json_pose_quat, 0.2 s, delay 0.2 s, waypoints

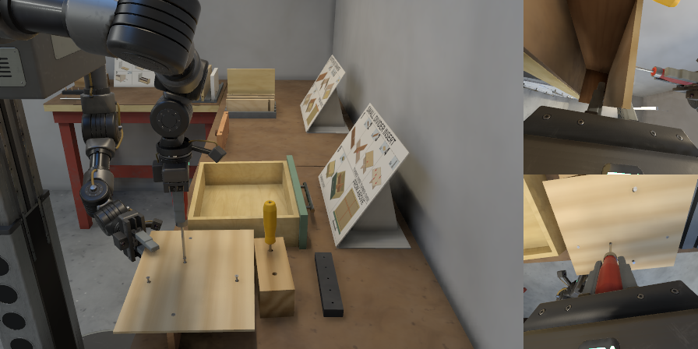R 379 -209 1015, -1 -1 -100, 16 -99 1, 27. L 302 -171 888, 68 -73 0, 0 0 100, 22. Base. Camera 560 -995 1469, -1 91 -42, 100 2 0
{"right": {"position": [0.379, -0.209, 1.015], "rotation": [0.005, 0.997, 0.080, -0.004], "gripper": 0.027}, "left": {"position": [0.302, -0.171, 0.888], "rotation": [0.659, 0.657, 0.258, 0.258], "gripper": 0.022}, "base": [0.000, 0.000, 0.000]}

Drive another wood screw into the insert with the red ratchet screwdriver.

{"right": {"position": [0.381, -0.210, 1.011], "rotation": [0.006, 0.828, 0.561, -0.001], "gripper": 0.000}, "left": {"position": [0.303, -0.173, 0.887], "rotation": [0.659, 0.654, 0.262, 0.262]}}
